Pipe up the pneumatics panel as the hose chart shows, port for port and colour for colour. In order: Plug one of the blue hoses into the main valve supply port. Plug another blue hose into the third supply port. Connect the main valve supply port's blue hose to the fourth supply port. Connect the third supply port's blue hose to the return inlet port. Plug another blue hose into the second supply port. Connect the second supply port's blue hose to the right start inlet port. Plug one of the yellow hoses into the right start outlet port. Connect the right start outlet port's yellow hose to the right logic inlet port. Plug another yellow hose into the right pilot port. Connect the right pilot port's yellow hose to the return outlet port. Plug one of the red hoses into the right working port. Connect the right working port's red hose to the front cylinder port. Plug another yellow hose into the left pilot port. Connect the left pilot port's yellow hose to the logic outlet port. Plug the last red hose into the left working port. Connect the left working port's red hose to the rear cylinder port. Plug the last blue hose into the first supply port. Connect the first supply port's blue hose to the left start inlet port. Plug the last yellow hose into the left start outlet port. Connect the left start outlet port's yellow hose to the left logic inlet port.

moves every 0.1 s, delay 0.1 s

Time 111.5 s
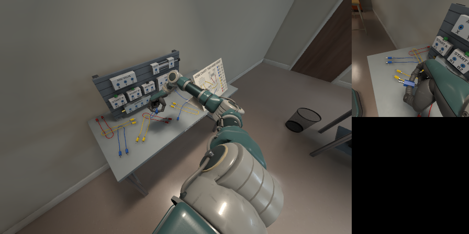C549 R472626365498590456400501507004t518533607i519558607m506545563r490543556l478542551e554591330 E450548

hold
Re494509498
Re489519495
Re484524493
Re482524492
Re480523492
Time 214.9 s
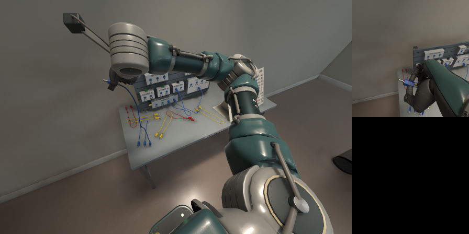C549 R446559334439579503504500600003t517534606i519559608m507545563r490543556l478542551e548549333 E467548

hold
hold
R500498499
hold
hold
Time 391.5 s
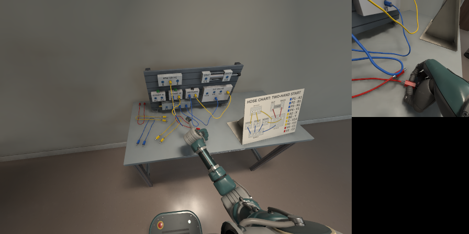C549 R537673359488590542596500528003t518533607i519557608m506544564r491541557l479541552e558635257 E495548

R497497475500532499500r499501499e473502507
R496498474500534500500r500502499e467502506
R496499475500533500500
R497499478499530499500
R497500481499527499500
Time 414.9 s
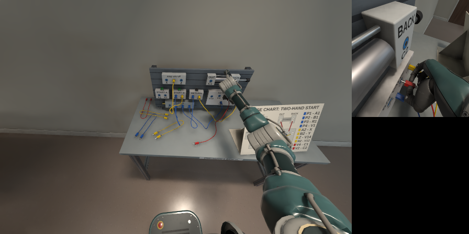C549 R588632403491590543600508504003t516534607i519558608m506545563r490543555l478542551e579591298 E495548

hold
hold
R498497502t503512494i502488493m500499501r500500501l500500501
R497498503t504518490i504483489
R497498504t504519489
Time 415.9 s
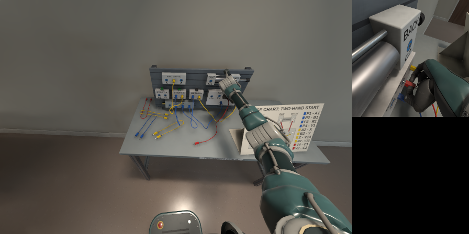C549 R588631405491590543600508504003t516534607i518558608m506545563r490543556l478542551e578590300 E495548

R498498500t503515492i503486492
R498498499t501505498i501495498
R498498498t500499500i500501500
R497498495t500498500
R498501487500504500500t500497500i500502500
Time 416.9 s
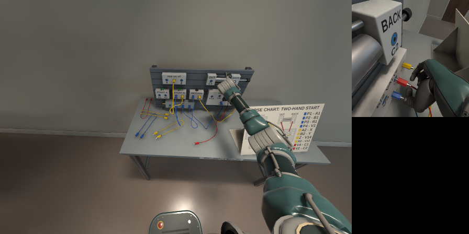C549 R588632399495589545600508496009t516530607i518563608m506544565r490542558l478541553e580593296 E495548

R499499498m500499507r500499504l501499503
Rm500500506l500500502
Rt500505499i501494499r500500505l500499504
R499499498
hold
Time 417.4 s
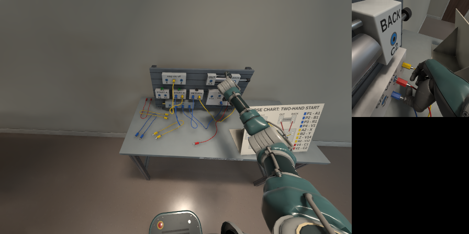C549 R588632399495589544600508496005t517532606i518561608m506543573r490540564l478539558e581593296 E495548

Rt500502500i500495500
Ri500496500m500500501
Rt500502500i500495500
Rt500503500i500495500
R499498499t500499500i500495500
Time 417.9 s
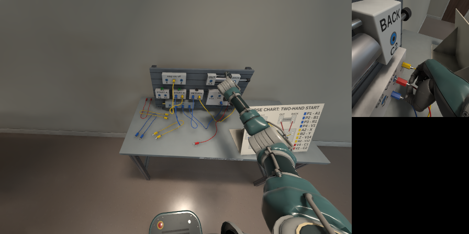C549 R588632399495589544600508496000t517536606i519553608m506543574r490540566l478539560e581593296 E495548

R499497501i501495499
R498497504t501504498i501496497m500501499r500500499l501501499
R497497507t501506498i501496497m500500498r500500498l501501498
R496497509t501507498m500500497r500500497l501500497
R496497511t502507497i501494496m500500497r500500497l500500497
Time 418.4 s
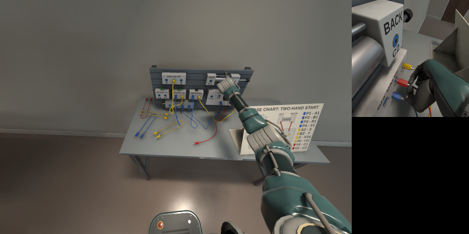C549 R588632401495590544600508496000t516536606i519552608m506543573r490540565l479540558e579592298 E495548

R496498512t502507497m500500497r500500497
R496498512i502492496m500500497r500501498l500501498
R495497508t502508496i502492495
Ri501491495
R495496510501499501500t501509495i500490494r499500499
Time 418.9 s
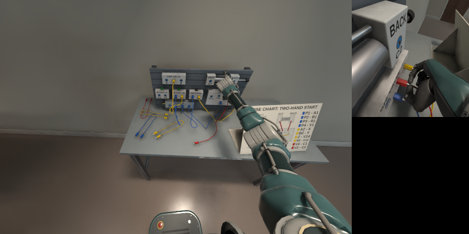C549 R588632403496590543600507495000t518535606i523552608m507543568r490541561l479540555e576591301 E495548

hold
Rt502512495m500500499l500500499
Ri502490494r500501499
R495497506
R498499501t505511494i502488493m500501499r500501499e505498498
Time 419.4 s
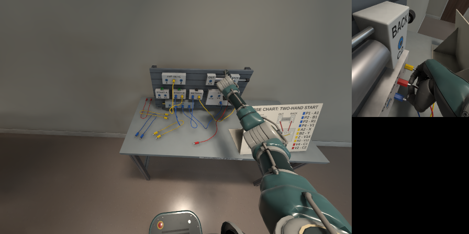C549 R588632403495590544600508495000t514537606i519552607m507543568r490541560l478540554e576591301 E495548

R498500497
R498500496t505512493i503487492m500500499r500500499l500500499
R497499496
Rt504513493i502486491m500500499r500500499
hold
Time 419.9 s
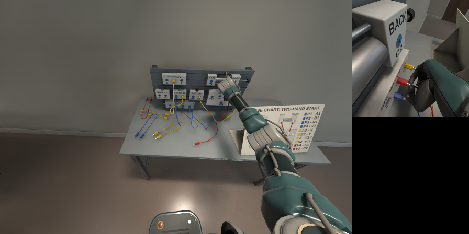C549 R588632401495589544600508496000t515538605i519552608m507544566r490542559l478540553e579592297 E495548

Rt504514492i503486490m500501499r500501499l501501499
Rt504515491i503485489m500500499
Rt504513493i502487491
Rt503504499i500498496m500499503r500499503l501499502
Rt502494500i498511499m500500506l500499504
Rt502489502i498515500r500498507l500499503
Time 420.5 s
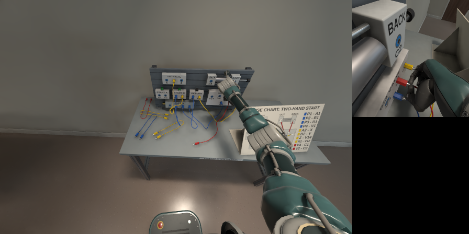C549 R588632400494590544600508496000t515538606i519551608m507544566r490542559l479541553e580592297 E495548

Rt501488503i498515501m500501504
Rt500493501i499507501r500499504l500500502
Rt500499499m500499503
hold
Rl500500502
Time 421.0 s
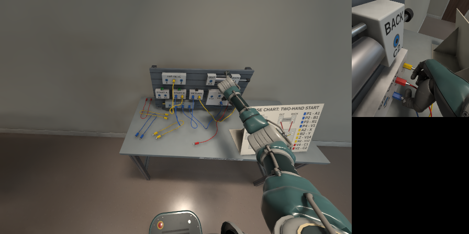C549 R588632400494590544600508496013t517527606i517567608m507543574r490540566l478540558e580592297 E495548

hold
R499495497
R499490493l501499501
R499483489
R499477486
R498479488
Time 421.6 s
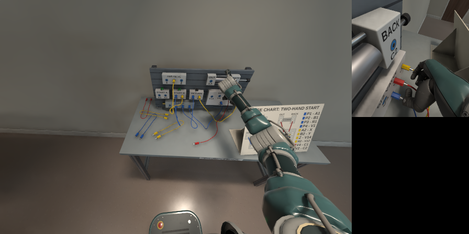C549 R588628398494590544600508496013t517528606i517567608m507543574r490540566l479539560e582592296 E495548

hold
R498498498
hold
hold
R499491486500495499500
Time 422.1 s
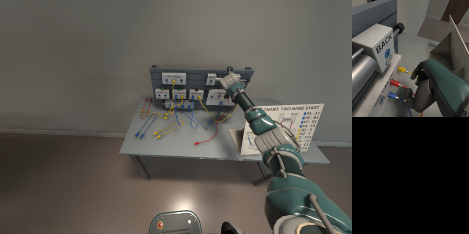C549 R587623396494590544600508496013t517528606i517567608m507543574r490540566l479539560e585591295 E495548

R498481476500489498500
R498465476500483498500e531491479
R495453483500479499500e528482484
R490446486500474499500e526479486
R483448484500470499500e524481484
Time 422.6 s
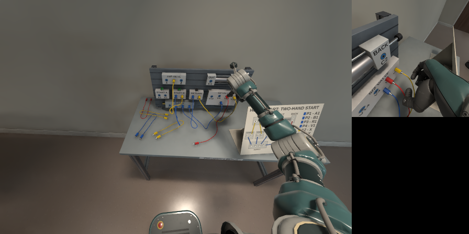C549 R586608387485590541597506522013t517528606i517567608m507543574r490540566l479539560e599586285 E495548

R473462474500467499500
R464477465500466499500
R459490460501466499500
R457496459501466500500
R456499458500466500500
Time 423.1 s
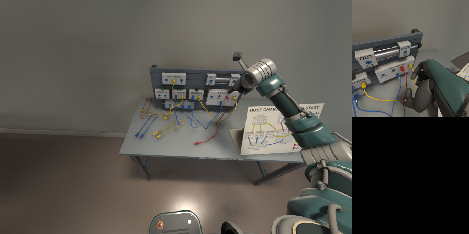C549 R569594371467590527568503573013t517528606i517567608m507543574r490540566l479539560e610581272 E495548

R455501458500467500500
R456508460500467500500e514491477
R459517463501468500500
R469534472501472501500
R480549482500478501500
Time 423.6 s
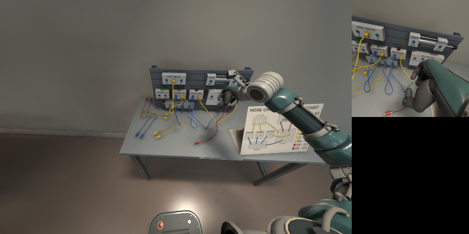C549 R547599350458591505516502599013t517528606i517567608m507543574r490540566l479539560e617579262 E495548

R490558491500485501500
R495561496500489501500
R498562498500490500500
R498562498500490500500
R497560498501491500500
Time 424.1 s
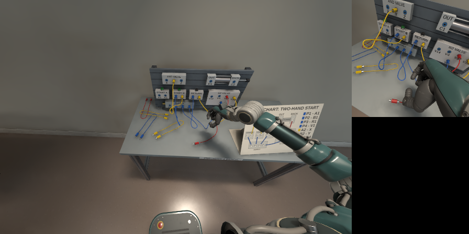C549 R543630346458590493490503599013t517528606i517567608m507543574r490540566l479539560e615587258 E495548

R498557498501492500500
R498551498501492500500
R498545498501492500500
R498537499501493500500
R499529499501494500500
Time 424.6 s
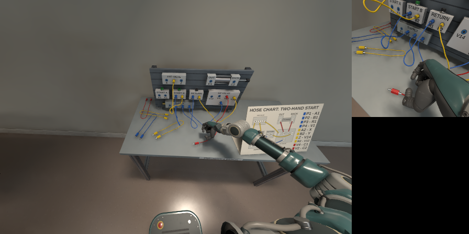C549 R542658345459590487474502597013t517528606i517567608m507543574r490540566l479539560e609598258 E495548

R499516499501496500500
hold
hold
hold
hold
hold
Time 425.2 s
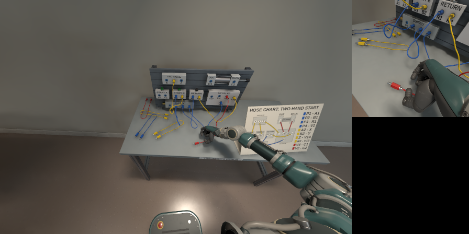C549 R542664345459590486470501595013t517528606i517567608m507543574r490540566l479539560e608600258 E495548

R500499500
hold
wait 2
R488506495500502500500
R477514491500503500500
R476521490500503500500
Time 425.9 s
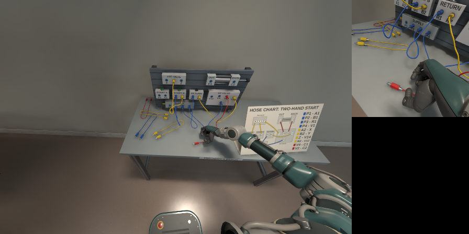C549 R541665345459590487471501596013t517528606i517567608m507543574r490540566l479539560e607600258 E495548

R483522493501503500500e491513500
R491520496
R496516498
R499509499
hold
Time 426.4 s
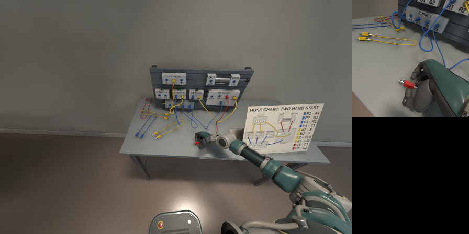C549 R533675342458590489474500597013t518527606i517567607m507543574r490540566l479539560e603607258 E495548

hold
Rt500504500i501496500
hold
Ri500495500
Rt499503501i500496501
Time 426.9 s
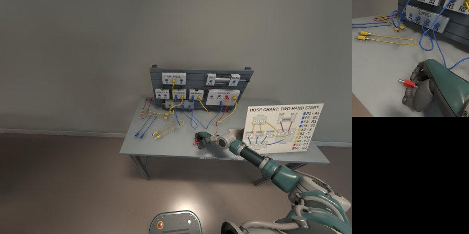C549 R534675342458590489474500597008t518530606i518563607m507543574r490540566l479539560e603607258 E495548

Ri500496501
Rt499502501i500496501
Rt499498500i500499500
Rt500503498i501496498m500500499l500500499
Rt500508497i501492496m500500497r500500497l500500497
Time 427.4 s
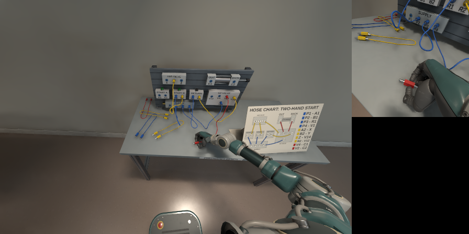C549 R534675342458590489474500597005t518531606i518560608m507543574r490540566l479539560e603607258 E495548

Rt501511495i502489494
Rm500500497r500500497l501500497
Rt501510496i502490496m500500497r500500497l501501497
Rt500510496m500500497r500500497
Rm500500497r500500497l500500498
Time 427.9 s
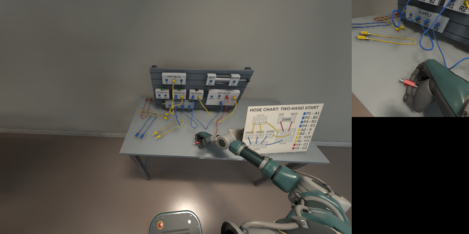C549 R534675342458590489474500597002t519533606i519558607m507543569r490540561l479540555e603607258 E495548

Rm500500497r500500497l500500498
R499497497500501499500
R499488493499503499500m500500497r500501498l500501498
R501475492499508500500t501509495i501491495
R508464495499514500500t501505497i500494497m500501498r500501498
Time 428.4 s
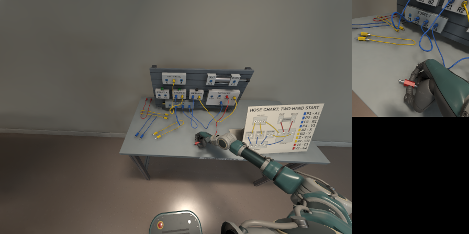C549 R534672340458590489478501597002t517534606i519558607m507543565r491540558l479540552e604606257 E495548

R516458500499520501500t501506497m500501498r499501499l500501499
R525455507499526501500t501507496i501493497
R531454512499530500500t501508495i501492496m500501499r499502499
R534452515499532500500t502510495i502491496
R535451516499533501500i502490495
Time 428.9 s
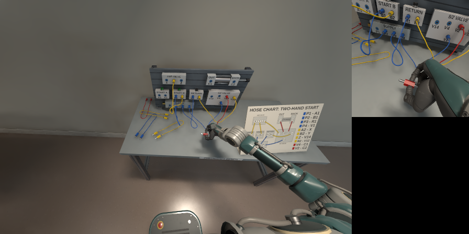C549 R546650345457590507521502598003t518534606i518558607m507545562r490542556l478542551e610601250 E495548

R535451516499534501500
R535451516499534501500t501510494
R535451517499534501500
R534451517499533501500
R534451516499533501500
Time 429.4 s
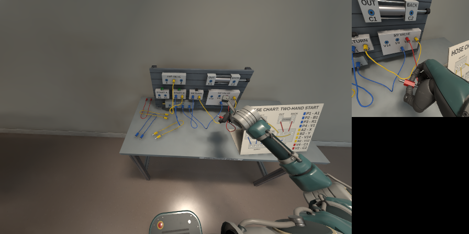C549 R565624355467589531574504567003t518534606i519557607m507545562r490542556l478542551e609601254 E495548

R534451517499533501500e486493540
R533453518499533501500e484489543
R530458523499531501500e481487545
R526469533499527501500
R520482543500521501500
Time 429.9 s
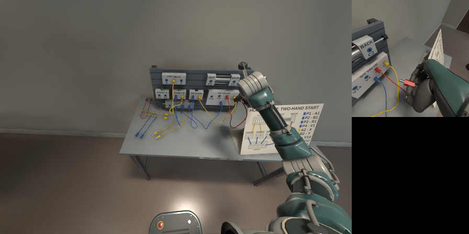C549 R585599369489589545599507511003t518534606i519557607m507545562r490542556l478542551e598596280 E495548

R511498549500513500500
R505508548500507500500
R501511543
R500510536501501500500
R499509528501501500500
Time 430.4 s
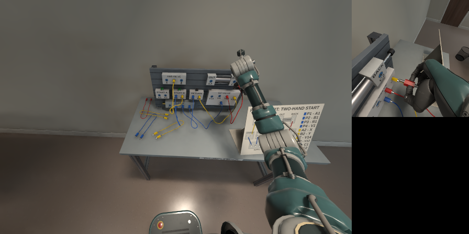C549 R590602392494589546600508497003t518534606i519557607m507545562r490542556l478542551e584590295 E495548

R499506519
R498502509
Rt501509495i501492496
R498499499t501506497i501495498r500501499
Rt501504498i501497499
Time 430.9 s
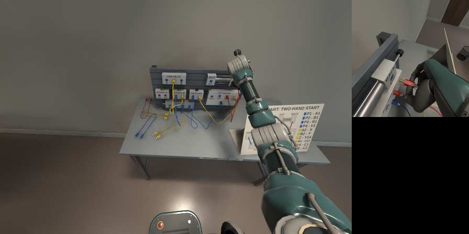C549 R590603397495588546600508496003t518534606i518558607m507545562r490543556l478542551e581589298 E495548

hold
hold
R499499506498500500500
R500499512495501500500
R499499511
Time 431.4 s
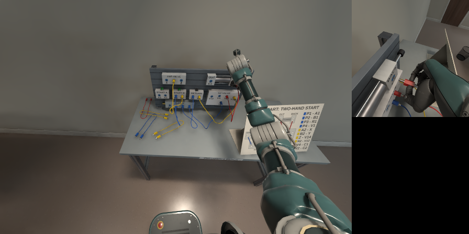C549 R590604399495589545600508496003t518534606i519559608m507545562r490543556l478542551e580588299 E495548

R499499505
R500499501
R500499501
R499499501
R498499501
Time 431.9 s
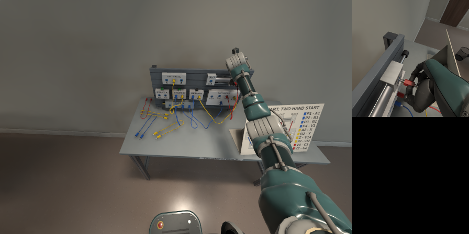C549 R590604402495590542600508495003t518534606i519559608m507545562r490543556l478542551e576584303 E495548

R499498501
R499499501
hold
Rt501504497i500495498
Rt501506496i500494497
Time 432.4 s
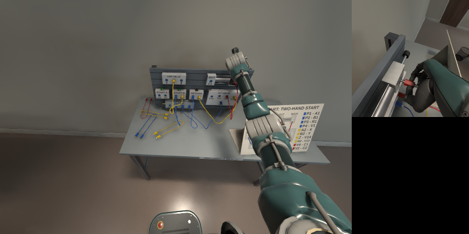C549 R590604403495590542600508495003t518534606i519559608m507545562r490543556l478542551e575583304 E495548

Rt501507496i501493497
Rt501508496i501492496
Ri502491496
Rt502510495i502490495
R499499500t502515492i503485492r500500501
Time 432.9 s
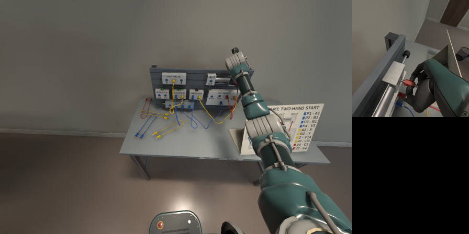C549 R590604403495590542600508495003t518534606i519558607m507545562r490543556l478542551e575583304 E495548

R499499501t502517491i503484491
R499498502t502518490i503484491
R499498503t503518489r500500499
R499499504
R498499505
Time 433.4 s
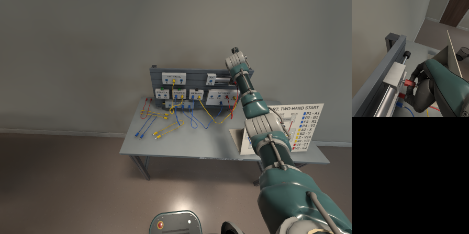C549 R590604404495590542600508495002t517534606i519557607m507545562r490543556l478542551e574582305 E495548

R498498503
hold
hold
Rt503517491
R498498500t502508496i502492496
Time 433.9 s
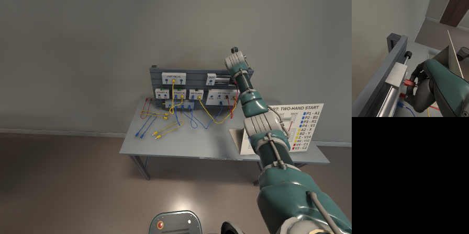C549 R590604405495591542600508495002t517535606i519558607m507545562r490543556l478542551e573582306 E495548

R498498499t500499500i500499500
R498499497i500501500
R498499495t500498500i499501500
R499499488t500498500i500501500e511505492
R500499482501500500500t500496500i500502499
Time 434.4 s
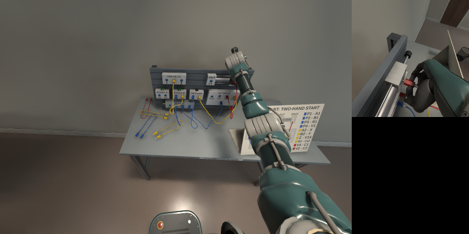C549 R590603403495590543600508495006t517532606i518560608m507545562r490543556l478542551e576583303 E495548

R501500485i500502499
Rt500499500i499503500m500499502r500499501l500499501
Rm500499506r500499502l501498503
Rr500498506l501498505
Rt500502500i500497500m499499510r500498509l501499508
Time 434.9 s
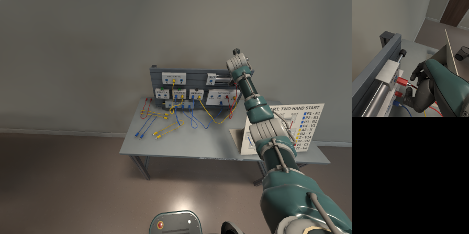C549 R590604400495590543600508495009t517530606i518563608m507544567r490541559l479540554e579585301 E495548

Rt500505500i500495500
hold
Ri501495500l500500501
Ri501495500m500501500
Rt501502500i501495500
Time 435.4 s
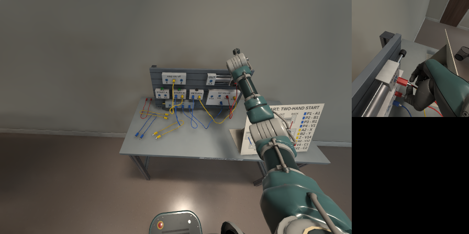C549 R590604399495590543600508495001t517535606i518558608m506543574r490540566l479539560e579585301 E495548

Rt500502500i500495500
Rt500503500i500496500
Rt500499500i500499500
Rt501506496i502493495m500500499r500501499l500500498
Rt502513492i503487491m500500497r500500497
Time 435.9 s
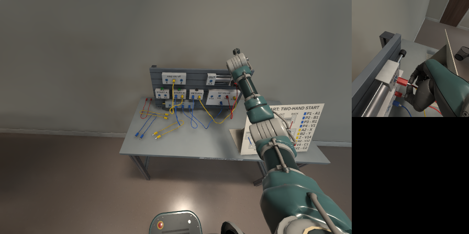C549 R590604400495590543600508495000t517536606i519553608m506544574r490540566l479539559e579585301 E495548

Rt502517490i503484489l501500497
Rm500500497r500500497
Rt502516491i503485490m500500497r500500497l501501497
Rt503514492i503486491m500500497r500500497
Rt502510495i502490494m500500497r500500497l500500498
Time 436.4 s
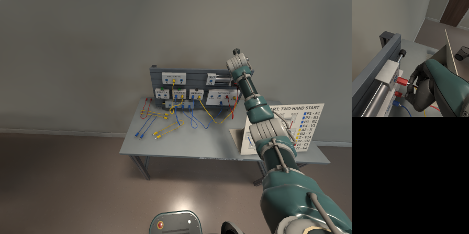C549 R590604400495590543600508495000t517538605i519551607m506544569r490540561l479540555e579586301 E495548

Rt502508496i502492495m500500497r500501497l500500498
R499498500m500500497l500500498
R498497501m500500497r500501498l500501498
R497497502t502510495i502491494m500500497r500501498l500501498
R497497505t502512494i502489493m500501498
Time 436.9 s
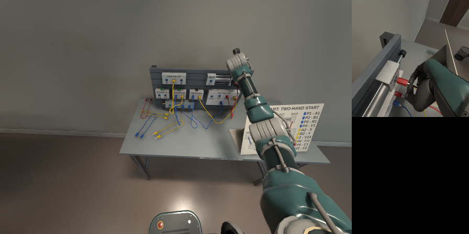C549 R590603400495590543600508495000t517537605i519552608m506544564r490541557l478541552e578585302 E495548

R497498508t502513493i503487492r499501499l500501499
R497498510501499500500t503515492i503485490m500501499r499501499
R496498512t504517490i504484488r499502499
R496498513t504518489i504482487
R496498513
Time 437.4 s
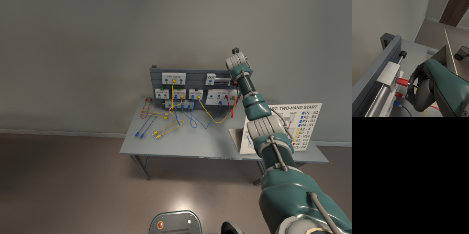C549 R590603403495590543600508495000t516538605i519552608m506545563r490543556l478542551e576584305 E495548

R495498513
hold
hold
R496500508
R496502504
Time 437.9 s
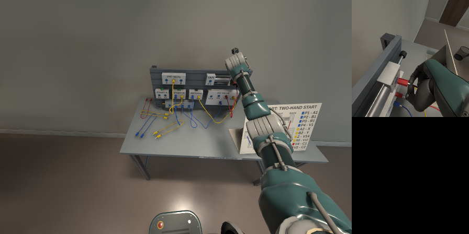C548 R590603403495590544600508495000t516538605i519552608m506545563r490543556l478542551e576584305 E495548

R495502506
R494499508
R494497509
R494497511
hold
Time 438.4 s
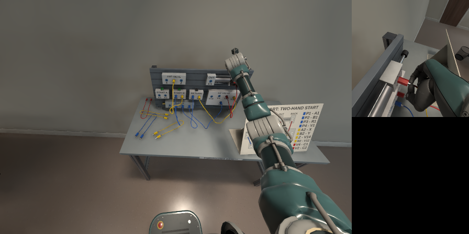C549 R590604403495590543600508495000t515539605i519552607m506545563r490543556l478542551e576584305 E495548

hold
hold
hold
R497499504
R499500498
